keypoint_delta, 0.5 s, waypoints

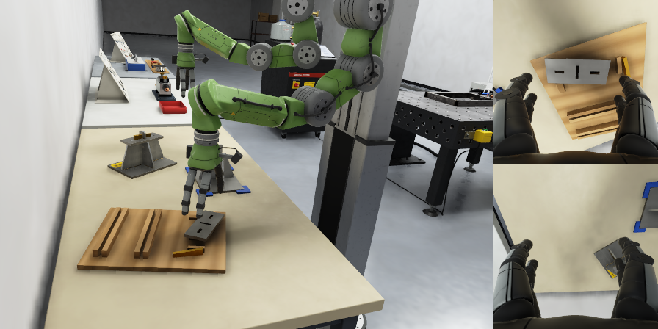R -224 302 1515, 0 100 0, 30 0 -95, 126, tips 18 -74 147, 18 74 147, -18 74 147, -18 -74 147. L -75 442 856, 0 100 -3, -27 -3 -96, 126, tips 18 75 147, 18 -74 146, -18 -74 146, -18 75 146. Base. Camera 539, 3 37 93, 100 -8 0

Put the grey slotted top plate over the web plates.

R500500501 L500502497500499498500501498t501499500i500501500m500500500r500499500 B500500500
